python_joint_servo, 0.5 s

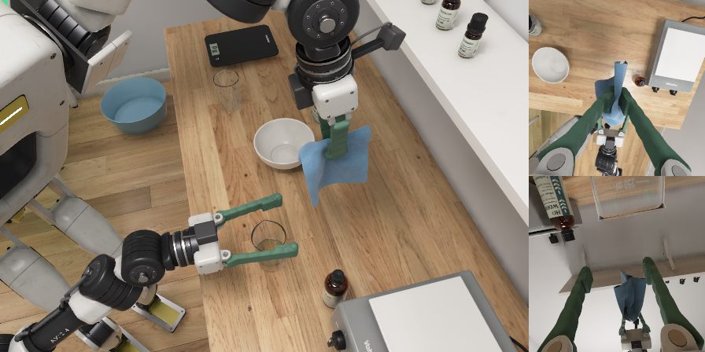R joints 51 -1 -55 104 8 -33 15, 587 206 178, 70 72 -2, -72 70 0, 90. L joints 169 14 -138 78 -74 45 6, 640 281 347, 10 11 -99, 72 -70 0, 3. Torso joints 455. Camera 792 -105 828, -36 48 -80, 85 53 -6
right.servo_j([0.897, -0.025, -0.968, 1.820, 0.138, -0.569, 0.255])
right.gripper.move(0.090)
left.servo_j([2.942, 0.241, -2.408, 1.366, -1.285, 0.793, 0.102])
left.gripper.move(0.003)
torso.move(0.455)

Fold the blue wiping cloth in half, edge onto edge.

left.servo_j([2.943, 0.242, -2.408, 1.367, -1.285, 0.793, 0.103])
left.gripper.move(0.004)
